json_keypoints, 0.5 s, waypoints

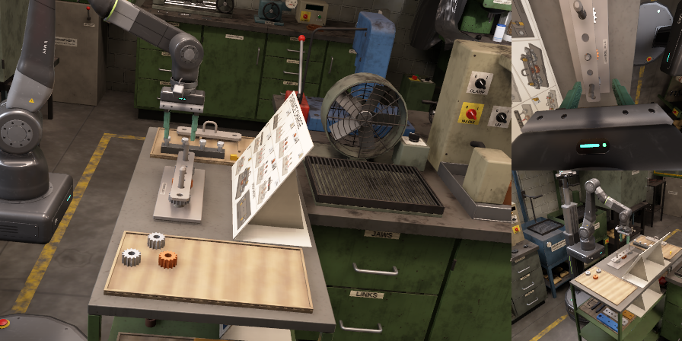R 464 45 160, 0 0 -100, -100 -1 0, 58. Base. Camera 540 -1416 737, 9 91 -41, 99 -3 13
{"arm": {"points": [463.8, 45.2, 280.2, 503.3, 45.2, 160.4, 425.4, 44.6, 160.0]}, "base": [0.0, 0.0, 0.000]}

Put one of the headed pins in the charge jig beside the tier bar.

{"arm": {"points": [424.9, 224.3, 245.7, 457.7, 224.0, 125.8, 392.8, 223.6, 125.7]}, "base": [0.1, -0.2, -0.001]}
